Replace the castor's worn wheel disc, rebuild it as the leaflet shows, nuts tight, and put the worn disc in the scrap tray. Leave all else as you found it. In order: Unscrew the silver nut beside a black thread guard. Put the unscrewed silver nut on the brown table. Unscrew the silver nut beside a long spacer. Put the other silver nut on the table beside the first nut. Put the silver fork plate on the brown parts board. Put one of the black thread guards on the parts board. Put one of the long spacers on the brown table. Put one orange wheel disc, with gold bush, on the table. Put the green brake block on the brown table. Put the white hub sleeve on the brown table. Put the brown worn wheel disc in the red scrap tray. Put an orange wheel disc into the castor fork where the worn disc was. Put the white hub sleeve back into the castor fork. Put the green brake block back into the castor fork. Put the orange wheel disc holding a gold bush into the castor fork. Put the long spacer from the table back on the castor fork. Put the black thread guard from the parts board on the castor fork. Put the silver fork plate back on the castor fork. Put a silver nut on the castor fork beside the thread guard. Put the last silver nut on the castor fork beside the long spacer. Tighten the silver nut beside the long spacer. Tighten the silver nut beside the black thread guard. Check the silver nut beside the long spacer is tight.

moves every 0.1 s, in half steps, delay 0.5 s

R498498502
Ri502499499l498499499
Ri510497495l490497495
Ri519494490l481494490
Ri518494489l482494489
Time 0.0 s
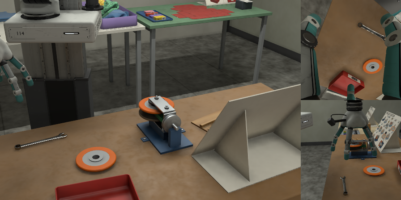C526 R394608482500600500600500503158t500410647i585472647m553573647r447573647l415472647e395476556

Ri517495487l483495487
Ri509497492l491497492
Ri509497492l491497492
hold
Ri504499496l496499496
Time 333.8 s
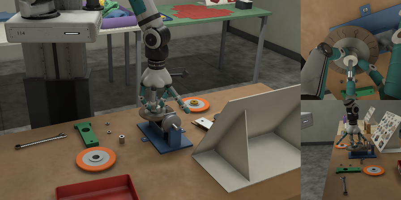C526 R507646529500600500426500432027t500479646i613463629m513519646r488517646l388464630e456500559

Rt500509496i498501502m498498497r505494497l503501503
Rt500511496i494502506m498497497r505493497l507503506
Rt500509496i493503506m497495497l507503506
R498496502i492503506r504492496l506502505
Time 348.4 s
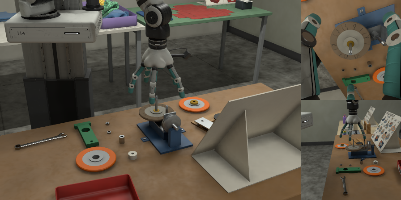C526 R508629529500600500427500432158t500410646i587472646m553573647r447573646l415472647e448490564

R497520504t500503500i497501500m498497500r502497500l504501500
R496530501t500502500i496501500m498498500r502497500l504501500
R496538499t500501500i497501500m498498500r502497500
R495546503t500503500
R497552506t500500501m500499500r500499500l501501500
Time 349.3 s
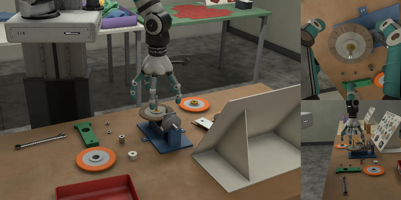C526 R507637530500600500427500432143t500420647i574476647m546564647r454564647l425476647e452496561

R496516499
R496508499
hold
R498500502
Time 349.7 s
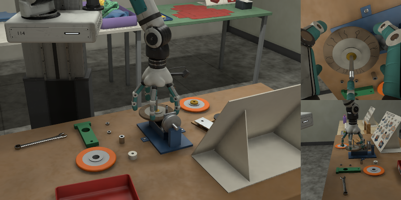C526 R507648530500600500427500432136t500423647i571477647m545562647r456561647l429477647e457502559

hold
hold
Rt500504500i498501500m499499500r501498500l502500500
Rt500507500i495502500m497496500r503496500l505501500
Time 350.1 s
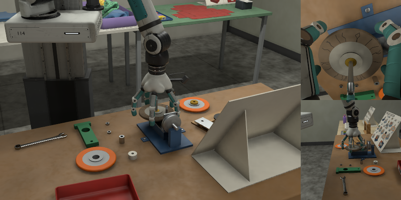C526 R507651529500600500427500432139t500422646i574476647m546563647r454563647l426476646e458503558

Ri495502500r503496500l505501500
Rt500503500i495501500m497496500r503496500l505502500
Ri496501500m497497500l504501500
Rt500501500r502498500
Rt500498500i498501500m499499500r502498500l502501500
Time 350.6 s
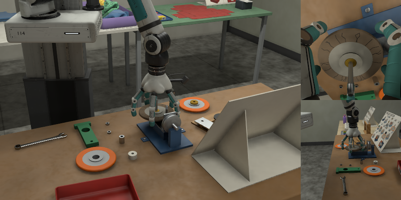C526 R507651530500600500427500432135t500426646i572477646m545562647r455561646l428477646e458503558

Rt500503501i492502501m496494501r505493501l508503501
Rt500501500i498500500m500499500r501499500l502501500
Rt500504500m498497500
Rt500504500m501501500
Rt500499500r500499500
Rt500504500i491503500m495493500r505492500l510503500
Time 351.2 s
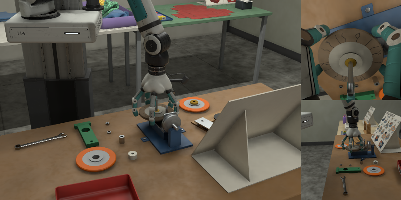C526 R507651530500600500427500432125t500428646i566479646m541557647r459556646l433478646e458503558

Rt500510500i483506500m490486500r510486500l517505500
Rt500515500i478507499m487482499r513482499l522507499
Rm488484499
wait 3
R498496502
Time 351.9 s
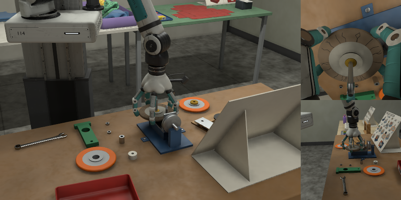C526 R507651530500600500427500432117t500432647i564479646m539554647r461554646l436479646e458503558

R498494502
R498492502
R497492504
R497492504
R498490502
R498488502
R498488502
R498488502
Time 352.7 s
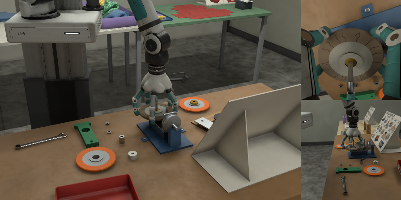C526 R507650530500600500427500432117t500432647i564479646m539554647r461554646l436479646e457503558

R498488502
R498488502
R498488502
R498488502
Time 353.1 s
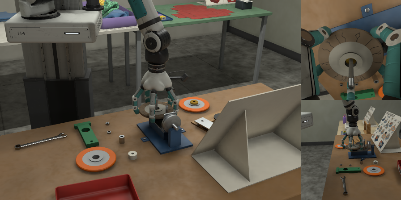C526 R507649530500600500427500432117t500432647i564479646m539554647r461554646l436479646e457502559

R498488502
R498490502
Ri479506499r512483499l522506499
hold
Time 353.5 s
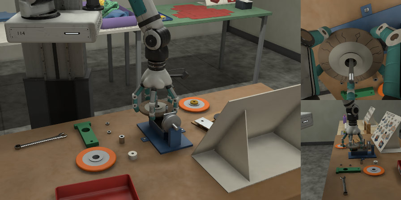C526 R507647530500600500427500432117t500432647i564479646m539554647r461554646l436479646e456500559

hold
R500492502
R500484500
R498470500
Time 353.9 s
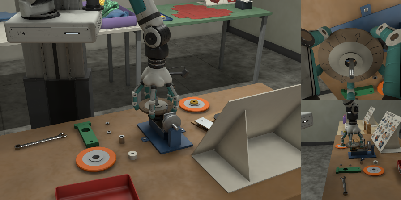C526 R507645530500600500427500432117t500432647i564479646m539554647r461554646l436479646e455499560

R496456501
R497438504
R496426501
R488422484
R479428463
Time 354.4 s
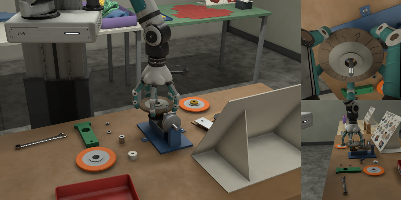C526 R507642530500600500427500432117t500432647i564479646m539554647r461554646l436479646e454498561

R466456439
R457484421
R450500414
R447500416500498502500
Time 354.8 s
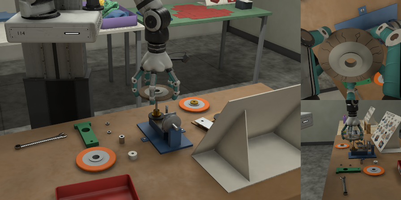C526 R506628528501600500427500432117t500432647i564479646m539554647r461554646l436479646e447489564

R445500417498496502500
R445502415498494500500
R447506416498490500500
R447506416498488500500
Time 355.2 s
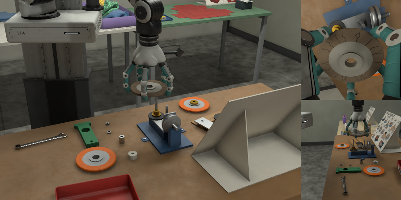C526 R498623513500600500427500432117t500432647i564479646m539554647r461554646l436479646e441488558

R447506418498486500500
R445506417496486499500
R447506418496484499500i479505499m489484499r511483499l522505499
R449504418496484499500
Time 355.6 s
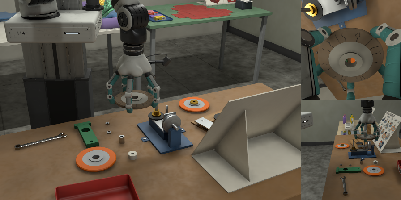C526 R487624494500600500430500429117t500432647i564479646m539554647r461554646l436479646e437491549

R449502418496484499500
R447502418496482499500
R447502416496482499500
R454508415498484502500
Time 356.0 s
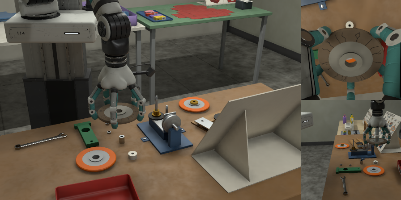C526 R476626476501600499438499421117t500432647i564479646m539553647r461553646l436479646e432495540

R472520413498484502500
R490534414496484499500
R510544419496486499500
R523548426496486499500
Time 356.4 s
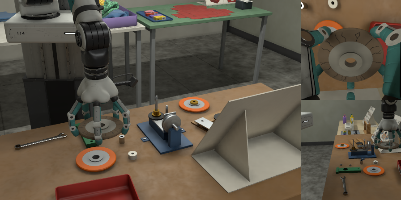C526 R465627457502600497449498414117t500432647i564478646m539553647r461553646l436479646e427502531

R527548435496488499500
R524544443496492499500
R519534454498494500500
R515522466498494498500
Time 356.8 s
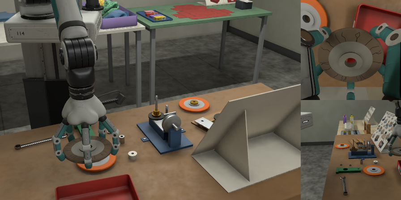C526 R462634438502600496459497409117t500432647i563478646m539553647r461553646l436479646e427517521

R509512477
R506506489
hold
R500498502
